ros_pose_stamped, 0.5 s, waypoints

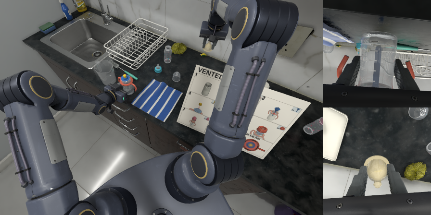R 545 -491 223, 20 -15 -97, 59 81 0, 33. L 604 -65 51, 55 -75 -37, 80 60 0, 56. Base. Head -23 59. Camera 36 -28 716, 47 -20 -86, -39 -92 0
right_pose: {position: {x: 0.5447, y: -0.4915, z: 0.2228}, orientation: {x: 0.306, y: 0.944, z: -0.039, w: 0.118}}
right_gripper: {position: 0.0332}
left_pose: {position: {x: 0.6040, y: -0.0649, z: 0.0507}, orientation: {x: 0.372, y: 0.740, z: -0.252, w: 0.500}}
left_gripper: {position: 0.0560}
base: {forward: 0.0000, left: 0.0000, turn_left: 0.000}
head: {pan: -0.398, tilt: 1.029}

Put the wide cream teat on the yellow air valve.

right_pose: {position: {x: 0.5778, y: -0.3032, z: 0.2164}, orientation: {x: 0.046, y: 0.992, z: -0.004, w: 0.121}}
right_gripper: {position: 0.0273}
left_pose: {position: {x: 0.6035, y: -0.0648, z: 0.0490}, orientation: {x: 0.373, y: 0.741, z: -0.251, w: 0.498}}
left_gripper: {position: 0.0461}
base: {forward: 0.0001, left: 0.0001, turn_left: 0.000}
head: {pan: -0.396, tilt: 1.028}
